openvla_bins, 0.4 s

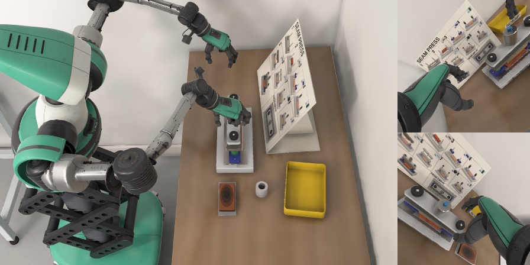R 107 -35 1593, 9 62 78, 99 -11 -2, 67, tips 15 6 124, 24 89 125, 6 88 125, -10 41 61, -22 40 56. L 79 -258 1760, 9 62 78, -97 -14 22, 60, tips 15 -9 125, 23 -84 126, 6 -84 125, -10 -40 66, -21 -39 60. Base. Camera 2227, -9 -62 -78

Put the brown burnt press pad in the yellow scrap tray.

122 202 118 129 134 136 179 128 128 128 128 128 128 128 128 128 128 129 131 128 127 129 128 128 128 128 128 128 162 128 128 128 128 128 128 128 128 128 128 128 128 128 128 128 128 128 128
